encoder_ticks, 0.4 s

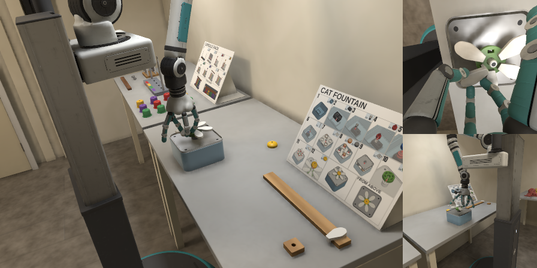R joints -11 58 143 -12 -24 87, 275 66 151, 3 9 -100, 44 -90 -7, 32, tips 0 -16 146, 112 -36 130, 16 24 149, -15 23 150, -86 -28 147. Torso joints 973. Base. Camera -122 -983 686, 36 82 -45, 87 -46 -14
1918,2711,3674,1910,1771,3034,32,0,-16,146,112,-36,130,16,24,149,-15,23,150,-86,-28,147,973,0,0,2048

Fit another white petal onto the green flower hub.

1921,2717,3672,1912,1767,3029,17,0,-12,144,112,-36,130,16,22,149,-14,20,148,-86,-28,146,973,0,0,2048
